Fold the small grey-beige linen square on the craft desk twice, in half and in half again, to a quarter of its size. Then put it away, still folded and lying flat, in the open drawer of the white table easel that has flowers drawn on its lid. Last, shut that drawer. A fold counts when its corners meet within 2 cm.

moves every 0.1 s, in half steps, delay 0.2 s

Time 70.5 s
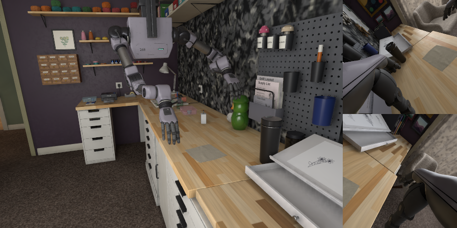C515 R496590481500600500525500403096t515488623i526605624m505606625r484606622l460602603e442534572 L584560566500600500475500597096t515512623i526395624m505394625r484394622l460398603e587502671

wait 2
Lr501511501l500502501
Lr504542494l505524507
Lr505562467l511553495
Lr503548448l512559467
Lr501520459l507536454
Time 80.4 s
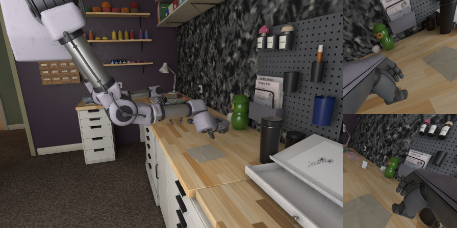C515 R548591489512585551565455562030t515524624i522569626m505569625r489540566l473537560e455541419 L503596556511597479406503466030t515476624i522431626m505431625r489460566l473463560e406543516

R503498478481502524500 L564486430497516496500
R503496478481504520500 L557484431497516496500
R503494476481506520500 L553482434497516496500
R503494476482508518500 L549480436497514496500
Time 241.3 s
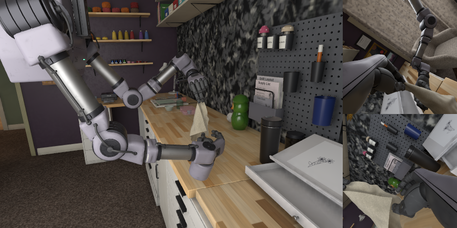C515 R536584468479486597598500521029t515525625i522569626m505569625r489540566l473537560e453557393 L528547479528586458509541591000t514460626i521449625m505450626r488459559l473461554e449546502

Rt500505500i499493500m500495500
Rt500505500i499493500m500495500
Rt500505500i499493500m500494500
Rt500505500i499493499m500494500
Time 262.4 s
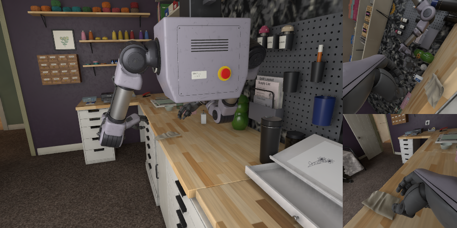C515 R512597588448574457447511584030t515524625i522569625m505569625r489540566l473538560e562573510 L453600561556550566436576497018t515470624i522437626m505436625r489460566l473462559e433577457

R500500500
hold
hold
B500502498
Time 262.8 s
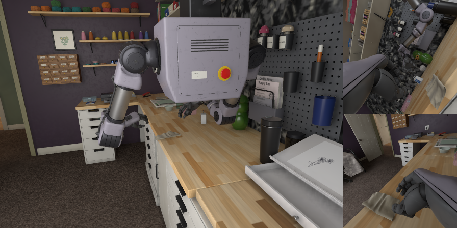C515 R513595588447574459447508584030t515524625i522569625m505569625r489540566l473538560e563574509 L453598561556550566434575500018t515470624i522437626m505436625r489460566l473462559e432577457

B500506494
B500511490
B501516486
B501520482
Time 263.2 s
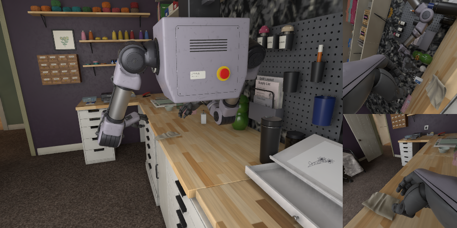C515 R513595588447574460448508585030t515524625i522569625m505569625r489540566l473538560e563574508 L453598561557550565434575500018t515470624i522437626m505436625r489460566l473462559e431577457

B502524477
B502528473
B502532469
B502537465
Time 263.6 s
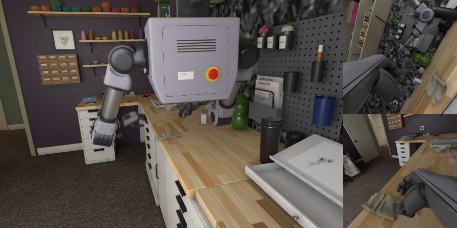C515 R512595586444574463453508588030t515524625i522569625m505569625r489540566l473538560e558574505 L451598564561550562434575504018t515470624i522437626m505436625r489460566l473462559e424577460

B503541462
B503544459
B504547455
B504551451
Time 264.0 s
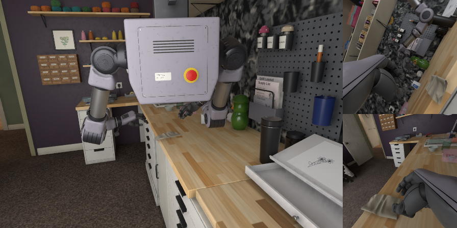C515 R511595584441574469462508592030t515524625i522569625m505569625r489540566l473538560e549574498 L448598568567550555435575511018t515470624i522437626m505436625r489460566l473462559e411577468

B504554448
B505557446
B506560443
B506563440
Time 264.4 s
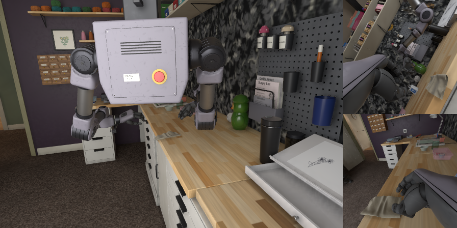C515 R510595580437574478476508597030t515524625i522569625m505569625r489540566l473538560e535574490 L445598574574550544437575521018t515470624i522437626m505436625r489460566l473462559e394577480

B506566438
B506568436
B506570434
B507571433
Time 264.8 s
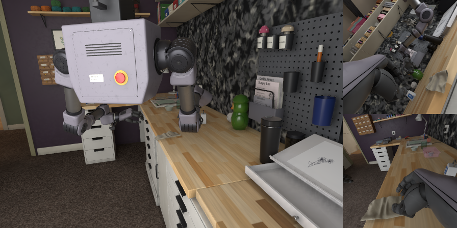C515 R508595577434574490494508599030t515524625i522569625m505569625r489540566l473538560e517574484 L443598582581550530442575532018t515470624i522437626m505436625r489460566l473462559e376577499

B507571432
B507572431
B508575429
B508575429
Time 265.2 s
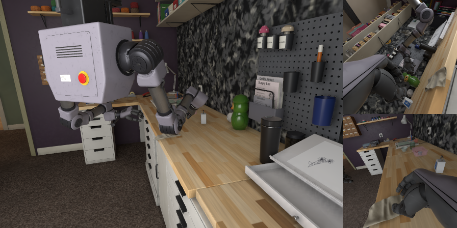C515 R505595573433574504515508599030t515524625i522569625m505569625r489540566l473538560e495574481 L442598592586550513450575543018t515470624i522437626m505436625r489460566l473462559e360577523

B508575428
B507575429
B507576428
B508575429
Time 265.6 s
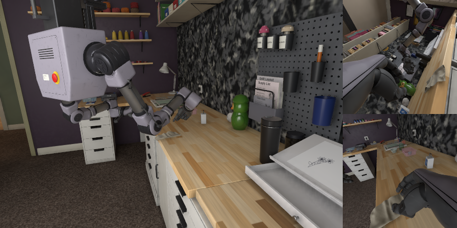C515 R501595571436574518535508593030t515524625i522569625m505569625r489540566l473538560e471574482 L444598602587550494460575553018t515470624i522437626m505436625r489460566l473462559e349577553

B508574430
B508575429
B507573431
B507571432
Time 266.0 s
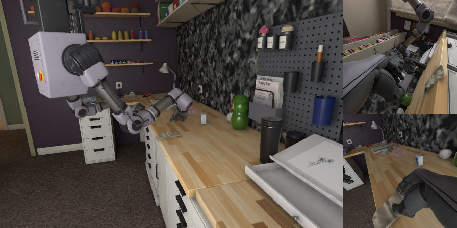C515 R496595569441574531555508583030t515524625i522569625m505569625r489540566l473538560e448574489 L447598612583550476472575560018t515470624i522437626m505436625r489460566l473462559e344577584

B507571432
B506569434
B506567437
B506563440
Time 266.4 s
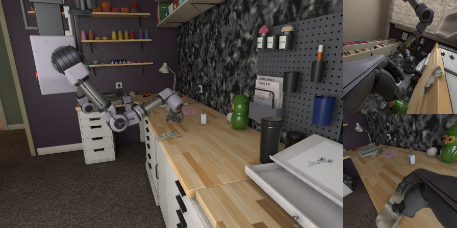C515 R492595568448574542570508571030t515524625i522569625m505569625r489540566l473538560e428574499 L452598620577550460485575564018t515470624i522437626m505436625r489460566l473462559e345577613

B506560442
B505558444
B504556448
B504553451
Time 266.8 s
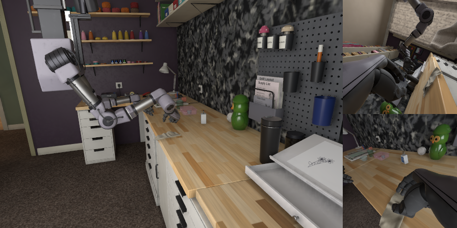C515 R488595568457574551582508557030t515524625i522569625m505569625r489540566l473538560e413574512 L458598626568550447497575566018t515470624i522437626m505436625r489460566l473462559e352577639

B504548454
B503545457
B503542460
B503538464
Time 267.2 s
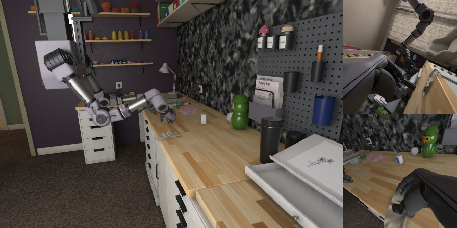C515 R484595568465574557589508545030t515524625i522569625m505569625r489540566l473538560e402574524 L463598630560550437506575566018t515470624i522437626m505436625r489460566l473462559e361577659

B502533468
B502530472
B501526476
B501521480
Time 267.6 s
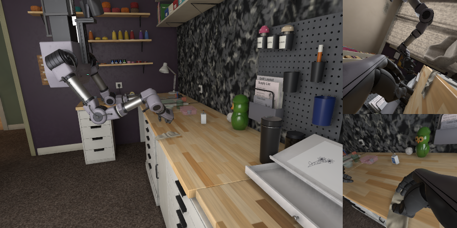C515 R482595569471574560593508535030t515524625i522569625m505569625r489540566l473538560e395574534 L468598633553550431513575565018t515470624i522437626m505436625r489460566l473462559e369577673

B501517484
B501512489
B500507493
B500503497
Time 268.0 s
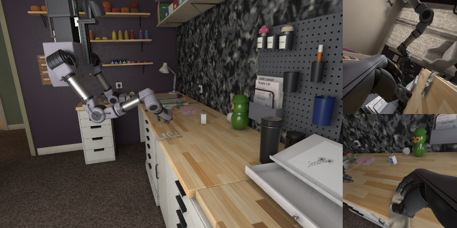C515 R481595570474574562595508530030t515524625i522569625m505569625r489540566l473538560e392574540 L470598634549550429517575564018t515470624i522437626m505436625r489460566l473462559e374577681

hold
hold
hold
hold
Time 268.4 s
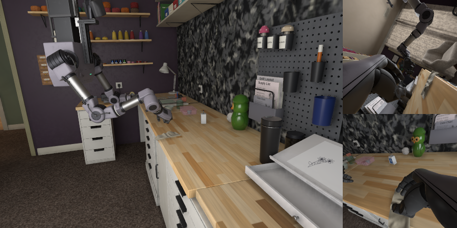C515 R481595569474574562595508529030t515524625i522569625m505569625r489540566l473538560e391574542 L470598634549550428517575564018t515470624i522437626m505436625r489460566l473462559e376577682

R492504499501500494500t500499500i500501500m500501500 L499502496
R484506498500500488500t500498500i500502500m500502500 L499502494
R472514496501498480500 L496506487
R464520497502498470500 L494508483
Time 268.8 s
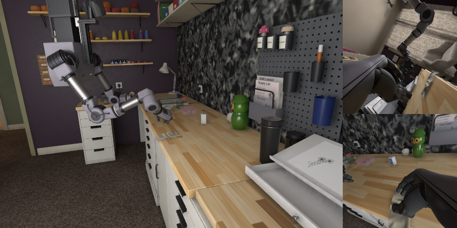C515 R480596569477575562595506529031t515524625i523570625m505570625r489540566l473538560e390575541 L471598634549550428517575564018t515470624i522437626m505436625r489460566l473462559e375577682

R456524494502500466500 L493508479
R452524494503500464500 L493508477
R452522496503498464500 L493508477
R454522496503498464500 L495508479
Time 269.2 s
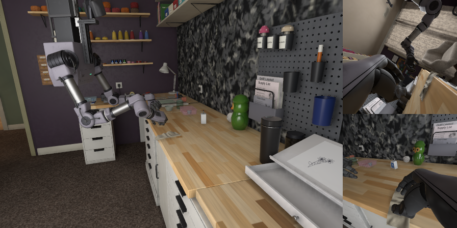C515 R472600568493578562594485530034t515523625i523571625m505571625r489540566l473538560e377581540 L469600630548550428517575564018t515470624i522437626m505436625r489460566l473462559e374578679

R460524495502500466500 L495508479
R466524496502500468500 L496508481
R476524497504502472500 L498508484
R482524496505502474500 L498508486
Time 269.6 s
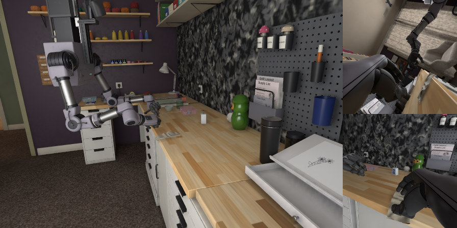C515 R464605567513577563587460530034t515523625i523571625m505571625r489540566l473538560e359585536 L468601625548550428517575564018t515470624i522437626m505436625r489460566l473462559e373580676

R488522496507502477500 L498506486
R490522499507502479500 L498506486
R490522499505502478500 L498506486
R488522498505502476500 L498508488
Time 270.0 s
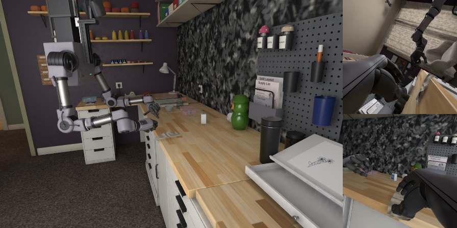C515 R461609567528570565578444527034t515523625i523571625m505571625r489540566l473538560e350586532 L468603622548550428517575564018t515470624i522437626m505436625r489460566l473462559e373581673

R488522496507502479500 L498508488
R490524497507502479500 L498506486
R490522497505502478500 L498506486
R490522499505502476500 L500506486
